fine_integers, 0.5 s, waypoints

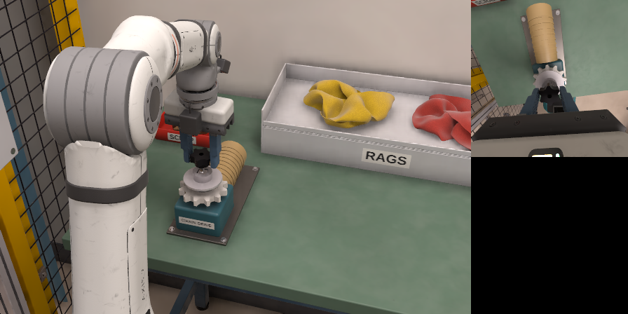R 514 133 1005, 0 1 -100, 9 -100 -1, 41. Camera -199 -291 1612, 72 36 -59, 44 -90 -2
51449,13336,100549,-31318,-1384,11,4077

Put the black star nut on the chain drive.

51419,13346,99425,-31320,-1375,13,2965
